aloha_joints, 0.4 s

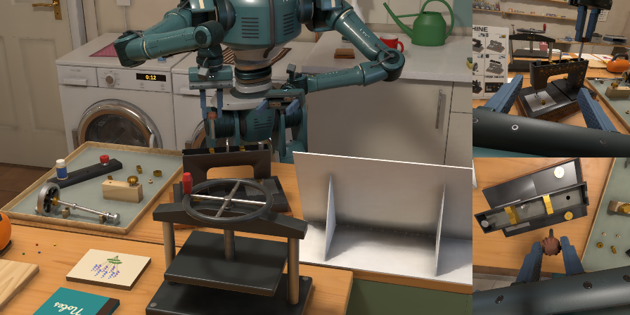R joints 81 51 -66 90 -96 107 -129, 500 -302 265, 0 -1 -100, -24 -97 1, 29. L joints 58 25 -103 121 -39 -59 -93, 404 -92 206, 74 -67 -4, -67 -73 -15, 83. Torso joints 501. Base. Camera 2088 -742 888, -87 27 -42, 31 95 -3
[1.021, 0.432, -1.805, 2.107, -0.684, -1.038, -1.616, 0.75, 1.408, 0.893, -1.156, 1.576, -1.683, 1.859, -2.252, 0.26, 0.501, 0.000, 0.000, 0.000]

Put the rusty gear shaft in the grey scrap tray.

[0.962, 0.400, -1.808, 2.044, -0.770, -0.992, -1.531, 0.62, 1.354, 0.868, -1.160, 1.760, -1.664, 1.837, -2.004, 0.00, 0.501, 0.000, 0.000, 0.000]
